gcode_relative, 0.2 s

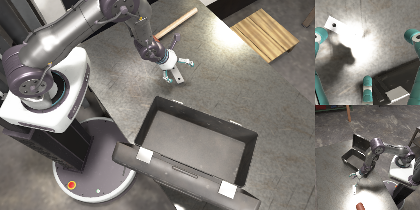R 414 274 926, 41 31 -86, 59 -80 -1, 106, tips 0 -62 123, 51 29 123, -51 29 123. Camera 463 -271 1767, -10 40 -91, 98 20 -1

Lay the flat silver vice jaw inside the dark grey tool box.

G91 G1 X-10.5 Y26.2 Z-33.6 A-2.7 B6.4 C-0.6 S80.8
M100 (thumb) 0.0 12.0 3.1
M100 (index) -18.6 -10.5 1.0
M100 (middle) 18.7 -10.5 1.0
